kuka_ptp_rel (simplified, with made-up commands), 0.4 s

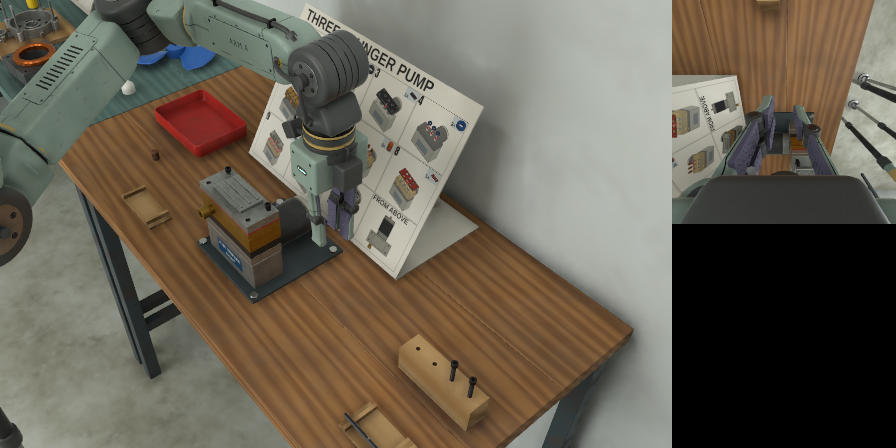R joints -28 111 78 105 -114 -96 5, 622 -223 173, -1 0 -100, -100 -7 1, 24. Torso joints 616. Base. Camera 246 -791 826, 41 60 -69, 82 -57 -1

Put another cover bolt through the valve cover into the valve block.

PTP_REL {A1 15.66, A2 -0.62, A3 6.48, A4 -12.92, A5 2.85, A6 0.98, A7 -1.19}
SET_torso({t1 1.2})
